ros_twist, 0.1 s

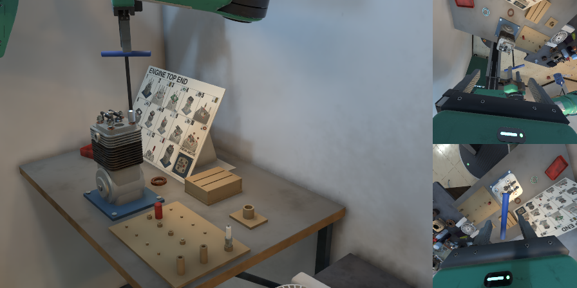R 418 -135 416, 0 0 -100, 63 78 0, 59. L 603 -61 558, -55 -7 -83, -1 -100 9, 110. Base. Camera -347 -987 610, 74 56 -38, 60 -80 -1

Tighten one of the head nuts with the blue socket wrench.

right_twist: {linear: {x: -0.001, y: -0.003, z: 0.005}, angular: {x: 0.01, y: -0.01, z: 2.22}}
right_gripper: {position: 0.090}
left_twist: {linear: {x: 0.000, y: 0.000, z: 0.000}, angular: {x: 0.00, y: 0.00, z: 0.00}}
left_gripper: {position: 0.110}
cmd_vel: {linear: {x: 0.000, y: 0.000}, angular: {z: 0.00}}
